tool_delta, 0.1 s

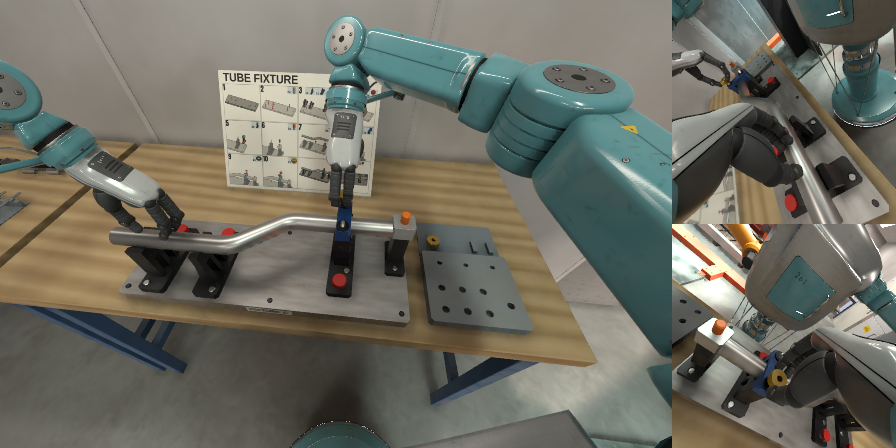R 18 307 350, 0 100 0, -21 0 -98, 24, tips 15 27 125, 22 66 126, 4 66 125. L -317 328 284, -17 99 0, -99 -17 2, 30, tips 15 -24 125, 24 -69 125, 6 -69 125. Base. Camera 1338, 0 75 67, 100 0 0

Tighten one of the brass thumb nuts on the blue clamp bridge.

R500500500500500505483t501516495i499490496m500497498 L500499504499500500504t500500500i501493501m500500500 B500500500
